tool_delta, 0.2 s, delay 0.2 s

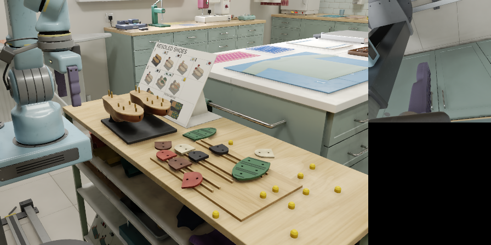R -257 199 684, 0 100 0, 59 0 -80, 72. Base. Camera 1258, 0 37 93, 100 1 0

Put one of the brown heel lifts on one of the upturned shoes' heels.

R499500500 B502387500
